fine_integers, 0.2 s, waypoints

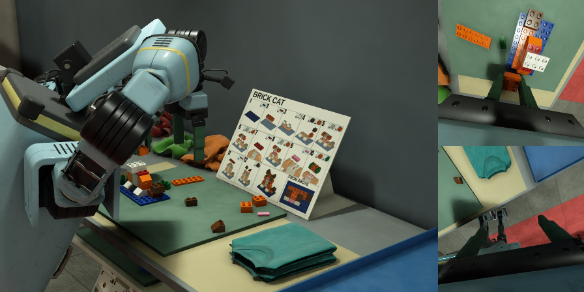R 316 -294 1139, 0 0 -100, 0 -100 0, 110. L 395 344 928, 1 1 -100, -98 -22 -1, 31. Base. Camera -165 -1648 1613, 36 88 -31, 92 -38 -1
31632,-29366,113926,-31411,-6,-8,11000,39464,34364,92778,-24475,19560,-33,3095,0,0,0

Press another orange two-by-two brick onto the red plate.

31664,-29376,113915,-31416,-5,-20,11000,36641,33082,92378,-24217,20056,44,2102,8,7,0
